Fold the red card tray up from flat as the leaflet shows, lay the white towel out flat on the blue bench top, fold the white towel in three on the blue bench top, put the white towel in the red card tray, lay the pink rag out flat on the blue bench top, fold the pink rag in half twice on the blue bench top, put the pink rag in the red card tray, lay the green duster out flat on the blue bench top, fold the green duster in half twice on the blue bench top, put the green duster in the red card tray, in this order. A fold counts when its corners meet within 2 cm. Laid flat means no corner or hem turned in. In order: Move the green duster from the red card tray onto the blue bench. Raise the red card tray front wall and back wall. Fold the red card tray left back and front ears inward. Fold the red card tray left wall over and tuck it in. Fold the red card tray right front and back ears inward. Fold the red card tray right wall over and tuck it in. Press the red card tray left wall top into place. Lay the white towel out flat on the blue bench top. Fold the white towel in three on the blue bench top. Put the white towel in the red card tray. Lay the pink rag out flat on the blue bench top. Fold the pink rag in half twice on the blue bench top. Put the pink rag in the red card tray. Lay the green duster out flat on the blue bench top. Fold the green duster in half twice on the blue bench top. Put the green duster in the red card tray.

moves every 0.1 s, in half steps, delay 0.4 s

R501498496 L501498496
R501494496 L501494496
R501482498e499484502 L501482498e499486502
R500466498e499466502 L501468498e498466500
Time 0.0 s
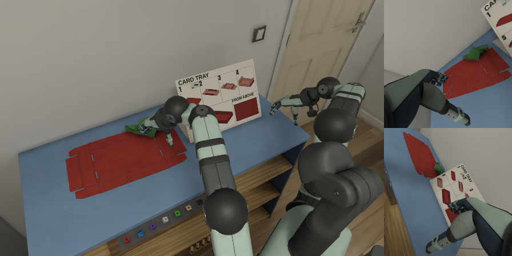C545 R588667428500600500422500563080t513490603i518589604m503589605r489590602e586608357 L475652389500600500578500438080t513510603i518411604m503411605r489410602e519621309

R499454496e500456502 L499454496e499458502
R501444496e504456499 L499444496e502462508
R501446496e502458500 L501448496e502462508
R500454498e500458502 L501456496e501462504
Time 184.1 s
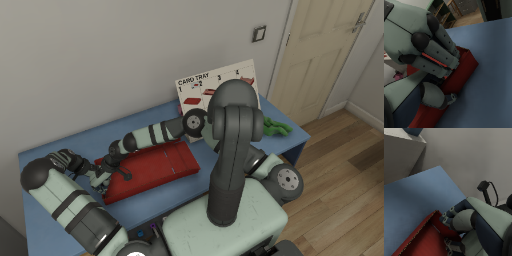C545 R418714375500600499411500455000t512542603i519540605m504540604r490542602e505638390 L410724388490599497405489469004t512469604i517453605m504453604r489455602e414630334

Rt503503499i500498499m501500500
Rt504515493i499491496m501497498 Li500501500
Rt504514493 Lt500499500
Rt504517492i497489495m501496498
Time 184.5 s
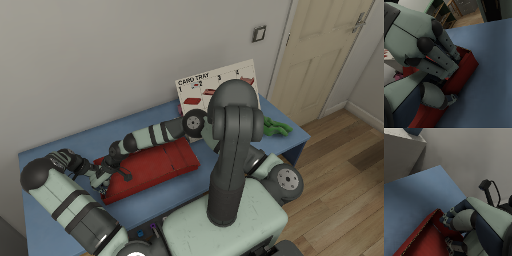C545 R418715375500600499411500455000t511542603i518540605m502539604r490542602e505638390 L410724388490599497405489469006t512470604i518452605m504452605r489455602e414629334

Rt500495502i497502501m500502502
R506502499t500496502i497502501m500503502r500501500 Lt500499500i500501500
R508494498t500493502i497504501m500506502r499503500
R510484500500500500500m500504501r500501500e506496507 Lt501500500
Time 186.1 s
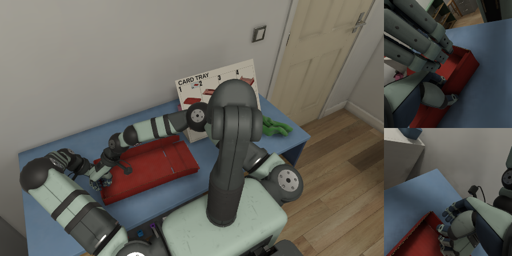C545 R420706376500600500410500455023t513521604i518558605m503556605r490557602e508633391 L410724388490599497405489469007t513472605i518452606m504452605r489455602e414629334

Rt537547471i503549482m500556491r497546493
Rt513552462i503539480m500552483r496554480 Li500501500
Rt494540470i502521486m500535479
Rt489522483i501508493
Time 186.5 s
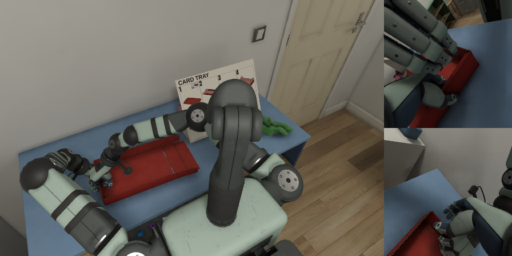C545 R420706376500600500410500455029t538532602i519577605m503571608r489566603e508633391 L410724388490599497405489469007t513472605i518451605m504452605r489455602e414629334

Rt491508494i501506494m500509492r500507494
Rt495503499r500503497
R504516499498500507500
R504540499493500514500m500500499
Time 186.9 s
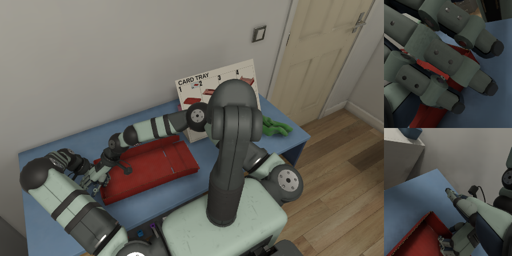C545 R420706376500600500410500455024t552584564i522616586m503625589r485619585e508633391 L410724388490599497405489469007t513472605i518451606m504452605r489455602e414629334

R508554500490500519500m501500500r500499500
R509554502491502521500r500499500
R509554502491502521500m501500500r500503496
R509554502489500521500m500500499e518570532
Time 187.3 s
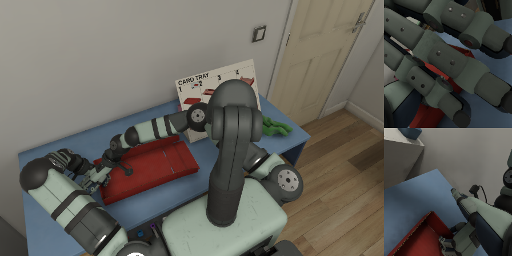C545 R420710376495600497411494455025t547587563i523620582m503629586r485620585e509636394 L410724388490599497405489469007t513472605i518451606m504452605r489455602e414629334

R506544500492498517500
R504526501m499500500
R502514500m500499500
R503512497
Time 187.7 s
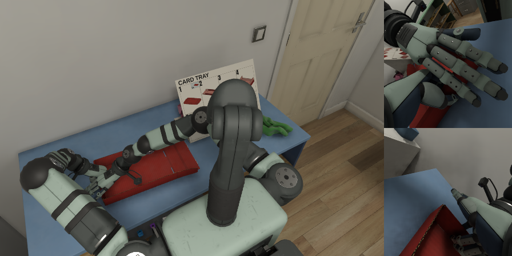C545 R420723376479597490413477457024t547587563i523620581m504628588r486619586e514648401 L410724388490599497405489469008t513472605i518451606m504452605r489455602e414629334

R503512497r500499500
R502512500m500504495r500502497
R502510500m500505494
Rm500505494
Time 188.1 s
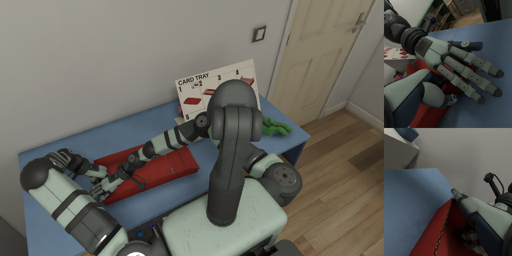C545 R420727376477597488414474457022t547587563i523620581m504624591r486619585e514652402 L410724388490599497405489469007t513472605i518451606m504452605r489455602e414629334

hold
hold
R504508499
R504510499
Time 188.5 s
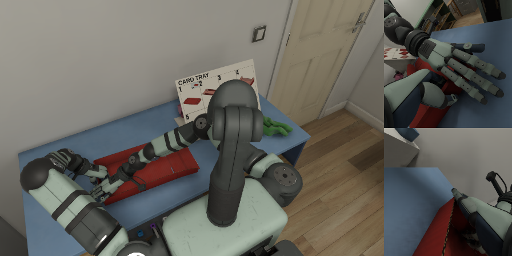C545 R420728376476596488414473457022t547588561i523620581m504626589r486619585e514654402 L410724388490599497405489469008t513472605i518451606m504452605r489455602e414629334

R504512501
R504516499
R506518499t499498503
R506518500
R504520501t499498504
R504522501t498498504 Lt500496499
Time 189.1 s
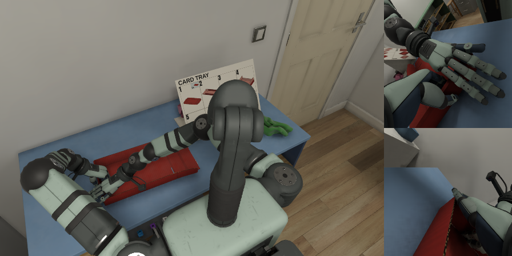C545 R420729376475596487414472457022t547588560i523620581m504626589r486619585e513655402 L410724388490599497405489469008t513472605i518451606m504452605r489455602e414630334

Rt499498505 Lt500492498i500504499m500501500r500501500
Lt500488496i500506498m500503499
Lr500502499
Rt499497506
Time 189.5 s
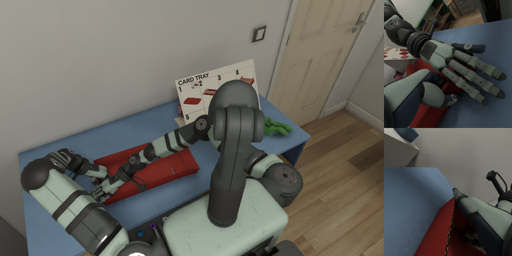C545 R420729376475596487414472457022t547589559i523620581m504626589r486619585e513655402 L410724388490599497405489469008t513472605i518451606m504452605r489455602e414630334

Lt501493498r501502499
Rt498497507 Lt501494498
hold
Li499503499m500501500r500501500
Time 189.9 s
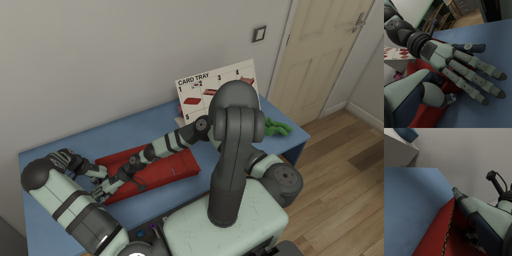C545 R420729376475596486414471457022t547589560i523620581m504626589r486619585e513655402 L410724388490599497405489469003t512469604i518453605m504453605r489456602e414630334

Rt498496507 Lt500494498
hold
Rt498495508 Lr500502499
Rm500499500 Lt501495499i500502500
Rt498496507m500503496
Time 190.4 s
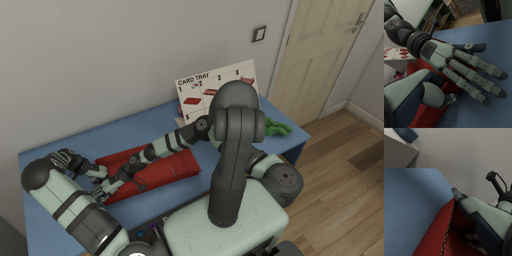C545 R420729375475596486414471457022t547588561i523620581m504626589r486619585e513655402 L410724388490599497405489469003t513469604i518453605m504454605r490456602e414630334

Rm500503496r500499500 Lt500496499
Rr499502497 Lt500497499m500500499r500501500
Rt498497506 Li500501499m500499500
L498502500t500498499
hold
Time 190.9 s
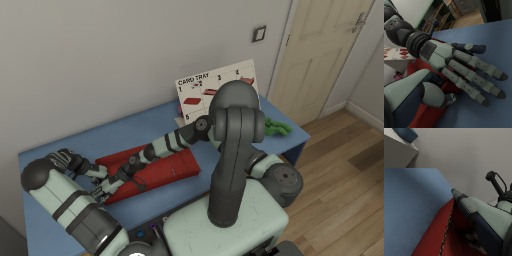C545 R420729376475596486414471457023t546587563i523620581m504625590r486619585e513655402 L410724388490599497405489469003t512469604i517453606m504454605r489456602e414630334

Rt498497506r500503496 Lm500501500
Lt501494498i500504499r501502499
Lt501490497i500506499m500503499r501503499
Rt498497505
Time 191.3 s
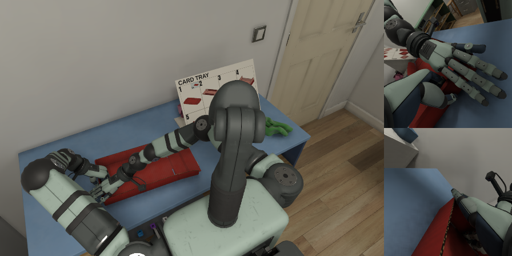C545 R420729376475596486414471457023t546587563i523620581m504626589r485619586e513655402 L410724388490599497405489469004t512470604i517452605m504453605r489456602e414630334

Lt500495499i500502499m500501500r500501500
Lt500501500i500499499m500499500r499500500
Rm500499500
R507524502t498497506m500503496
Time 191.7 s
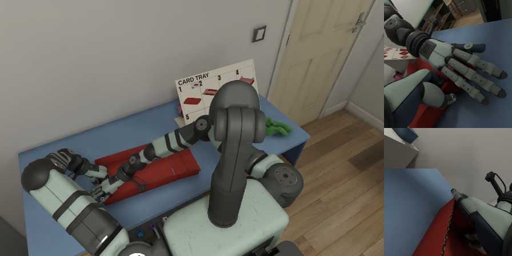C545 R420729375475596486414471457023t546587563i523620581m504626589r485619585e513655402 L410724388490599497405489469003t513469604i518453606m504454605r490456602e414630334

Rm500503496
Lr501500500
Rt499497506
Rr500499500 Lt500499500
Rr500502497
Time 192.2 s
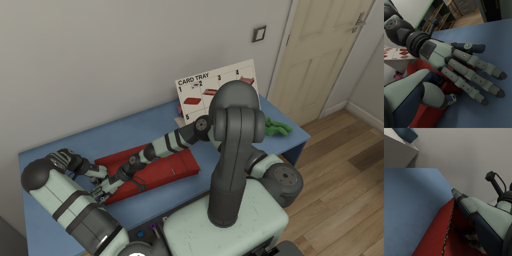C545 R420729376475596486414471457022t546587562i523620581m504625590r485619585e513655402 L410724388490599497405489469005t513471604i518452605m504453605r489456603e414630334

Rt499497505 Li499501500
Lt500498499
hold
Rt500495507 Lt500498499i500502500
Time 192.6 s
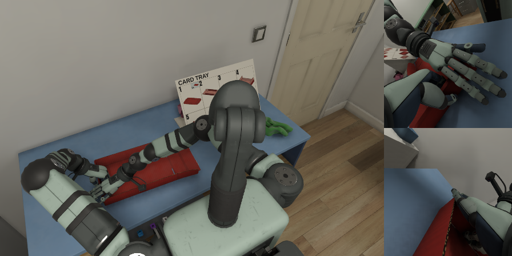C545 R420729375474596486414471457023t546588562i523620581m504626589r485618587e513655402 L410724388490599497405489469006t513471604i518452605m504453605r490455603e414630334

R506518500 Lr500501499
R508512500 Lt499497500
R506504500
R506496500t501496505m500499500 Lr499500500
R504494499499500496500m500503496
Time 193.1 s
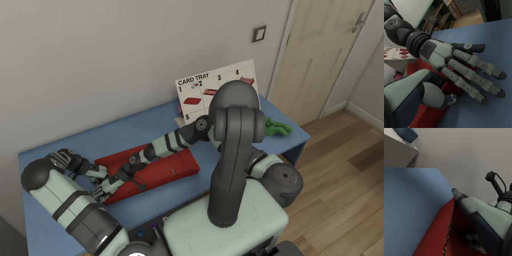C545 R420729376475596486414471457023t547587562i523620581m504626589r485619586e513655402 L410724388490599497405489469005t513470604i517452605m504453605r490455603e414630334

R503496495490496492500t500499502m500503496
R502496491483494490500t500501500 Li501502500
R500496490481494490500t500501498 Lt500498499r501500500
R500498492486496493500t499503496
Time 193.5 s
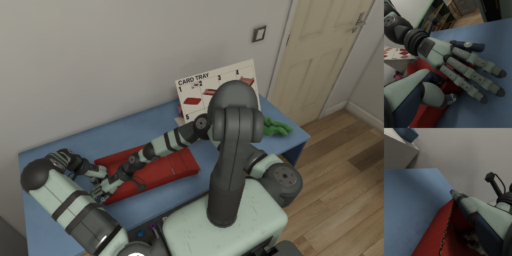C545 R420727375476596487414473457026t547584567i523620581m504625591r485619585e513653402 L409724388490599497405490469004t512469604i517452605m504453605r489455602e414630334

R503502495t499503496 Li500502499
R503506497t501502497
R504508499500500500500t501501498
R504508499t501501498 Li499501499
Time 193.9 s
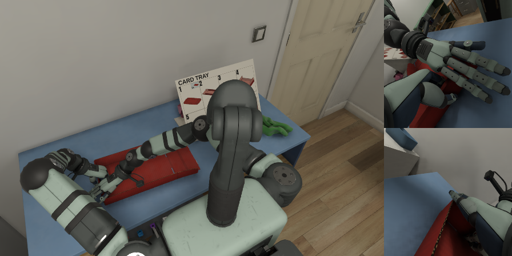C545 R420727374484595474413474457027t548584567i523620581m504626589r485619585e512656400 L409724389490599497405489469004t512470604i518452606m504453605r489455602e414630334

R504508499t499501499
R502508500t500500499 Li499501499
R504510499t499500500r500503496
R504512501t499500500 Lt500498499
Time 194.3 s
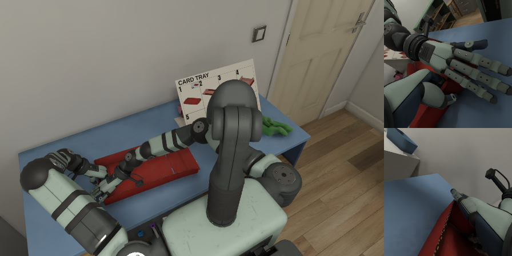C545 R420729373485595473413474457024t548586563i523620581m504626589r485619585e512658400 L409724389490599497405489469004t513470604i518453605m504453605r490455602e414630334

Rm500499500r500503496 Li500502499
Rt499500501m500503496r499503496
Rt500499502m500503496r499503495
Rr499502495
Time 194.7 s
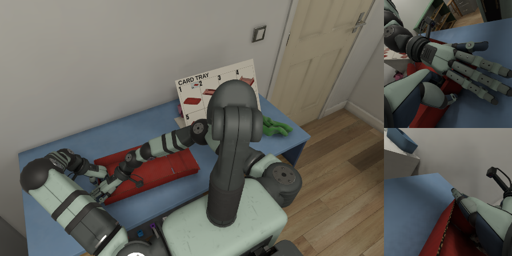C545 R420730373484595473414473457023t547587562i523620581m504626589r486620585e511659400 L409724388490599497405489469005t512470604i517452605m504453605r490455602e414630334

Rt498500502 Li501502500
Rt498500502
Rt497500502r499502496
R506510500r500501499
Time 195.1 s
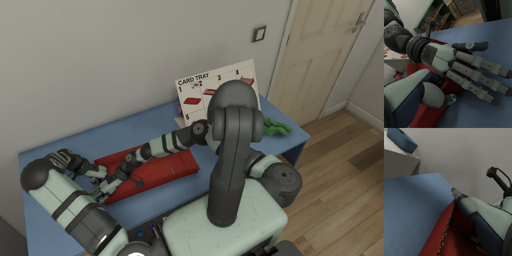C545 R420730373484595473414473457023t548587561i523620581m504626590r485621583e511659400 L409724388490599497405489469005t512470604i517452605m504453605r490455602e414630334

R504512501t496500503
R504514501t496500503r500499502 Lt500497499
R507516502r500499502
R507520502t496499503r500499502 Li499501499
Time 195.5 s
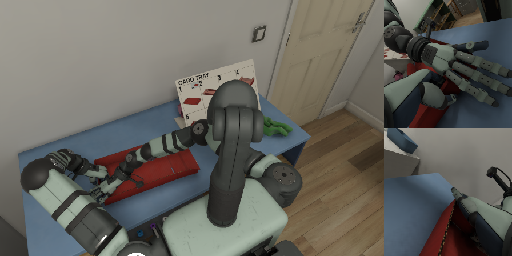C545 R420730373484595473414473457023t549587561i523620581m504626589r485623578e512659400 L409724388490599497405489469005t512470604i518453605m504453605r490455602e414630334

R505522503t497499503
R506524500t496499504r500499502
R506524500t496499504m500503496 Li500501500
hold
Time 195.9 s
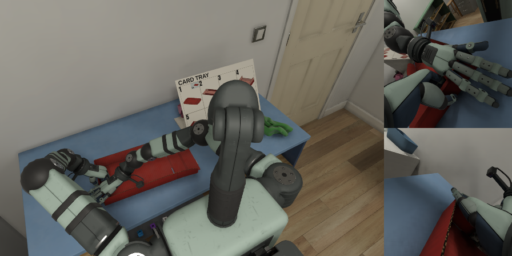C545 R420730373483595473414472457023t548588561i523620581m504626589r485623579e511659400 L410724388490599497405489469005t512470604i518453605m504453605r490455602e414630334

Rt495499505m500499500r501499502 Li500501500
Rm500502497
Rm500503496 Lt501497500
Rt494500505r500499501
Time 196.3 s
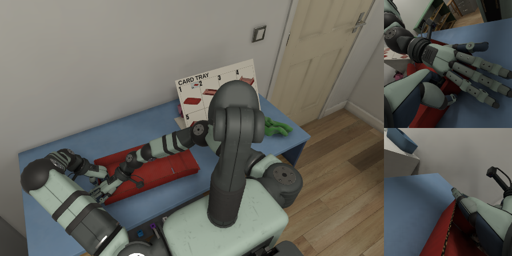C545 R419730373483595473414472457023t548587561i523620581m504626589r485622581e511660400 L410724388490599497405489469005t512470604i517452605m504453605r490455602e414630334

Rr499500500
Rt493500504
Rt494500504m500499500 Lt501497499
Rm500503496
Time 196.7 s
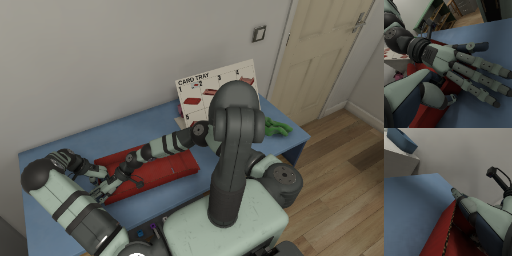C545 R419730373483595473414472457023t548587562i523620581m504626590r486622582e511660400 L410724388490599497405489469005t512470604i517452605m504453605r490455602e414630334

Rm500503496r500500499
R506530500
R507532502r501500500
R507534502t495499503r501499501 Li501500500
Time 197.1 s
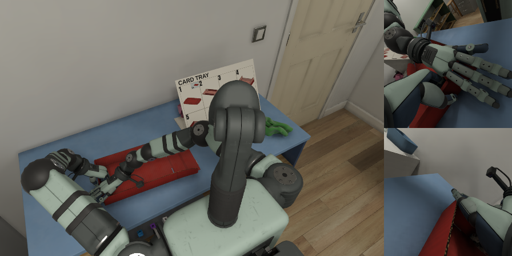C545 R419730373483595472414472457023t546587563i523620581m504625591r485622582e511660400 L410724388490599497405489469005t512470604i517452605m504453605r490455602e414630334

R507536502
R506538500t495499504r500499501
R508540500t496499504 Lt501498499i500501500
R511540501t495499503m500499500r499500500 Li499501500
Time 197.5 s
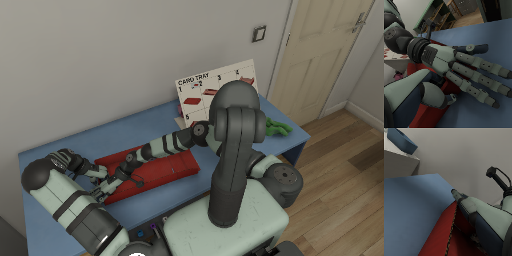C545 R420730373483594472414472457023t546587563i523620581m504626589r485622581e511660400 L410724388490599497405489469005t512470604i517452605m504453605r490455602e414630334

R511544501t495500503m500503496r499499501
Rm500503496
R511544501t495500504m500505494
Rt494499504m500504494
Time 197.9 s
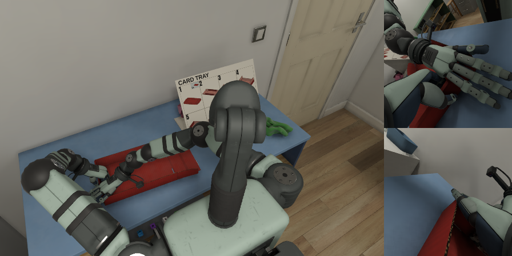C545 R419730373482594472414471457023t547587563i523620581m504626589r486621582e511660399 L410724388490599497405489469005t512470604i518452605m504453605r490455602e414630334

hold
Rt495499504
Rt494499504m500503496
Rt495499504m500503495 Li500501499
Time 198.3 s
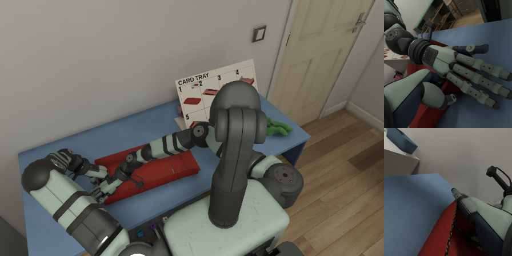C545 R419730374482594473414471457024t547587563i523620581m504626589r485621582e511661399 L410724388490599497405489469005t513470604i517452605m504453605r490455602e414630334

R511542501t494500504m500503495
R512544499t494500504m500502495
R512548499t494500504
R510550500t492501504m500501496
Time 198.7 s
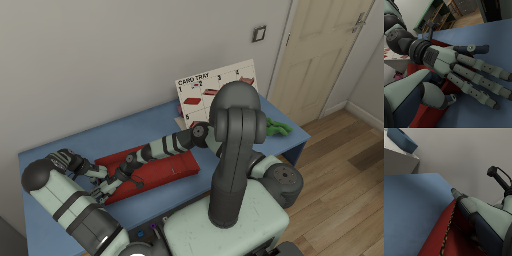C545 R419731373481594473415471457025t548587562i523620581m504628587r485621582e511661399 L410724388490599497405489469005t513470604i517452605m504453605r490455602e414630334

R512552499t491501504m500501498
R513554501t490501504m500501501r500499502
R513558501t493500504m500501501
R513560501t493499506m500498503r500500501
R515560500t493499506 Li501500500
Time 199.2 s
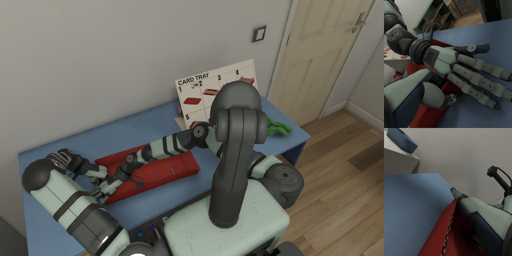C545 R419731373481594473415470457026t550586562i523620581m504630583r485621582e511661399 L410724388490599497405489469005t513470604i517452605m504453605r490455602e414630334

R498502500500500500500t492499506m500498502
Rt494499506r501498503
Rt494499505r501497504
Rt495499503r500500499 Lt500497500
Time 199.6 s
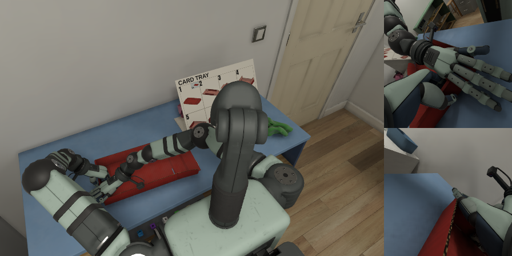C545 R419731373480594473415469456024t548588561i523620581m504630585r485623581e511662399 L410724388490599497405489469005t513470604i517452605m504453605r490455602e414630334

R506510499t493500502 Lt499498500i499501500
Rt499499501r500500499
Rt500499501r500499500
Rt499499502r500502497 Li500501500
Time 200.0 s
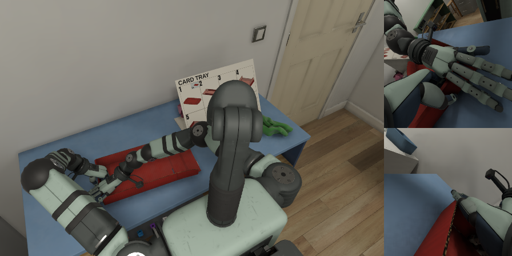C545 R418730374479594472416468456025t544586566i523620581m504629586r486620584e511661400 L409724389490599497405489469005t513470604i518452605m504453605r490455602e414630334

Rt498499502r499504495 L502500500t500500499i500499500m500498500r499499500
Rt499499502r499505494
Rt500500499r499504494 Lt500502500i500498500m500497500r499498500
Rr500504495 Lt500503500i500498500
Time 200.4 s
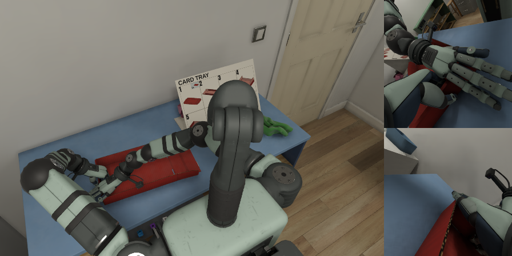C545 R418730374479594472416468456025t542587565i523620581m504629586r486617587e511661400 L409724389490599497405490469005t512469604i517452605m504453605r490455603e414630334

Rt501500500r500503496 Lm500499500r500499499
Rt501500500
Rt501500500r500502496
Rr500503496 Lr501500500
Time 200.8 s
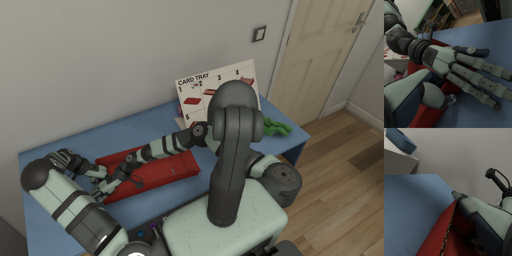C545 R418730373479594472416469457024t542587564i523620581m504629586r485620584e511661400 L409724389490599497405489469008t512470604i517450605m503450605r489453603e414630334

Rr500503495
Rt499500500r499503495
Rt499500500r499502495
Rr499502495
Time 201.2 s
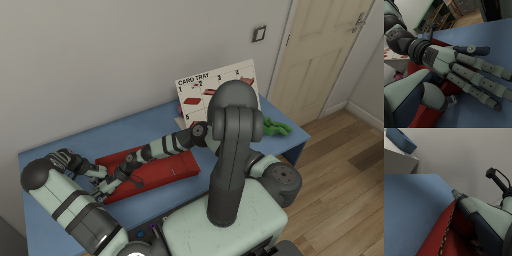C545 R418730374479594473416469456024t544588563i523620581m504629586r486621583e511661400 L409724389490599497405489469011t512473604i517449605m503449605r489452602e414630334

Rt500500501r500503494
Rt501500500r500503493 L504498499
Rt500500501r500503493
Rt501499500r499503493
Rr500499498 Li499501500
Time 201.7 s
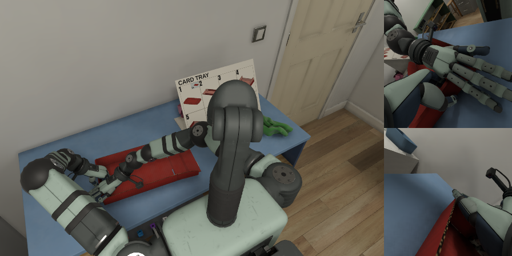C545 R418730374479594473416469456024t545588562i523620581m504629586r485622582e511661400 L409724389490599497405489469011t512473604i517449605m503449605r489452602e414630334

Rt500499501r500500499 L501500498
Rt501499501r500499501
R505500497t502498501r500500501
R505492497r500499503 Lt500501501i501501500m500499500r500497500
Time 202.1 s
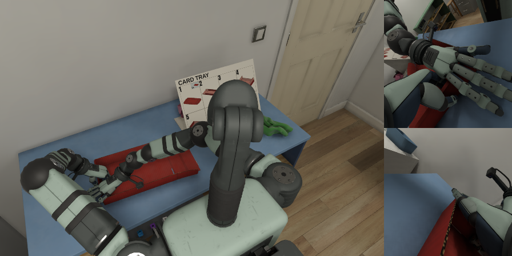C545 R418730374479594473416469457024t546588561i523620581m504629586r485626574e511661400 L410724389490599497405489469011t512473604i517448605m503449605r489452602e414630334

R505492495495500503500 Lt501500500i501502499m499500500r500499500
R504494493486498510500t499500501r500498505 Lt501495499i501505499m500502500r500503500
R504496493483498513500t501501500r500498505 Lt502485496i500509497m500504499
R504496493483498515500 Lt503477491i499514495m501507497
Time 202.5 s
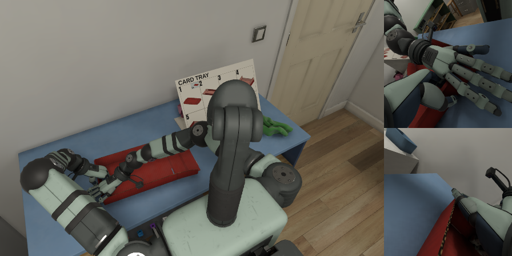C545 R418730374480594473415469457025t547586562i523620581m504629586r485624576e511660400 L410724389490599497405489469011t512473604i517449606m503449605r489451602e414630334

R504496491483498515500t499501500 Lt503474487i499516492m501507496
R504496491484498512500r500499501 Lt502481490i499514493m500505497r500501500
R504498493489498507500 Lt502483492i500515494m500505498r501504498
Lt501485494i501513495
